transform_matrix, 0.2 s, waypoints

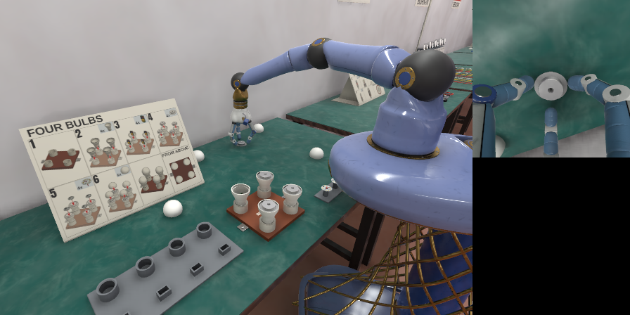R 552 -353 23, -1 0 -100, 100 -8 -1, 50, tips 0 -33 146, 28 16 146, -29 16 146. Base. Camera 336 671 491, 20 -86 -47, -98 -22 -2
matrix: 0.081 0.997 -0.006 0.552 0.997 -0.081 -0.002 -0.353 -0.002 -0.006 -1.000 0.023; gripper: 0.050; thumb: 0.000 -0.033 0.146; index: 0.028 0.016 0.146; middle: -0.029 0.016 0.146
base: 0.000 0.000 0.000

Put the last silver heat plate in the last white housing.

matrix: 0.081 0.997 -0.005 0.552 0.997 -0.081 -0.003 -0.353 -0.003 -0.004 -1.000 0.015
